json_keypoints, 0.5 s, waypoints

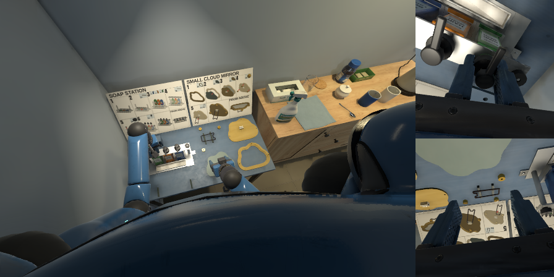R 351 -136 136, 63 3 -78, -5 100 0, 70. L 484 180 132, 0 0 -100, -25 97 0, 31. Base. Camera 91 -15 951, 44 -11 -89, -24 -97 0
{"right": {"points": [276.0, -140.2, 229.3, 353.8, -181.0, 136.0, 348.9, -91.2, 136.0]}, "left": {"points": [484.7, 180.5, 252.3, 478.0, 204.8, 132.3, 490.6, 155.9, 132.3]}, "base": [0.0, 0.0, 0.000]}

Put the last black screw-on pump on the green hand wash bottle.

{"right": {"points": [276.2, -139.8, 229.1, 353.7, -180.7, 135.6, 349.0, -90.9, 135.7]}, "left": {"points": [484.7, 180.4, 249.5, 480.9, 200.0, 129.5, 487.8, 160.6, 129.5]}, "base": [-0.3, -0.2, -0.001]}
